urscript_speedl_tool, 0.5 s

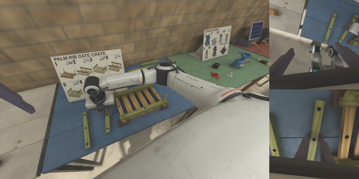R -168 517 251, 0 100 0, 97 0 23, 28. L -333 215 71, 0 100 0, 66 0 75, 128. Base. Camera 1333, 0 75 67, 100 0 0

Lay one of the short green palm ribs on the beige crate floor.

speedl(in_tool([0.002, 0.000, -0.039, 0.00, 0.00, 0.00]), a=5) # right
rq_move(255) # right
speedl(in_tool([0.000, 0.000, 0.000, 0.00, 0.00, 0.00]), a=5) # left
rq_move(0) # left
set_base([0.000, 0.000, 0.000])
